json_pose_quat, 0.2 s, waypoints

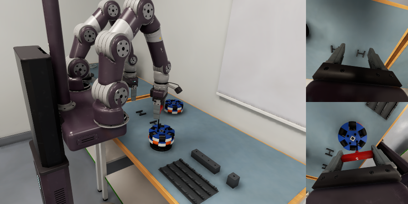R 340 -120 196, 0 0 -100, -79 -61 1, 83. L 356 187 163, 0 0 -100, 1 100 0, 70. Base. Camera -246 -859 669, 54 73 -41, 81 -58 4
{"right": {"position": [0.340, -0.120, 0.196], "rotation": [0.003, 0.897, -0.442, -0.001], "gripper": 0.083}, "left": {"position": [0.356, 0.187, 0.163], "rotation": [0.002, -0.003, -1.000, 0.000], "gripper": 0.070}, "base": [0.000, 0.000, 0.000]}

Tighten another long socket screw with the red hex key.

{"right": {"position": [0.341, -0.120, 0.195], "rotation": [0.000, 0.979, -0.203, -0.004], "gripper": 0.074}, "base": [0.001, 0.000, 0.001]}
